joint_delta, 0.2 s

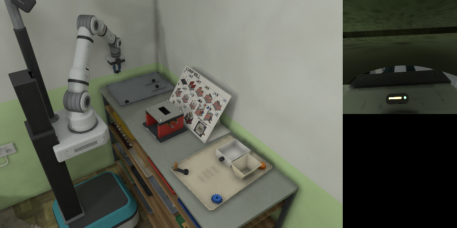R joints -44 34 97 7 45 -51, 462 412 120, 0 12 -99, 100 -1 0, 25. Torso joints 493. Base. Camera -183 -1237 1018, 45 66 -60, 83 -56 0

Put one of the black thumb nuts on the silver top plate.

R500498496499507501475 B500500500
